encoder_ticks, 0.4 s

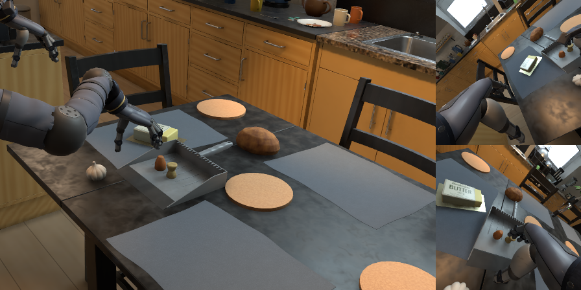R joints 64 24 -75 81 -148 76 -109, 655 -104 105, 1 0 -100, 97 -23 1, 88, tips 15 -5 124, 21 97 126, 4 99 126, -13 97 122, -28 97 106. L joints 61 46 -46 122 49 -101 54, 515 210 278, 0 0 -100, -100 0 0, 96, tips 15 12 123, 21 -106 124, 4 -106 125, -13 -107 122, -28 -104 102. Torso joints 680. Camera 2 -1148 711, 61 66 -44, 76 -65 7
2781,2326,1199,2966,365,2908,812,88,15,-5,124,21,97,126,4,99,126,-13,97,122,-28,97,106,2738,2568,1528,3435,2603,902,2664,96,15,12,123,21,-106,124,4,-106,125,-13,-107,122,-28,-104,102,680

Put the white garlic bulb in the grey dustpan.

2783,2287,1113,3087,341,3067,1055,90,15,-6,124,21,99,126,4,100,126,-13,100,122,-28,99,105,2736,2568,1527,3435,2601,904,2665,96,15,12,123,21,-106,124,4,-106,125,-13,-107,122,-28,-104,102,681
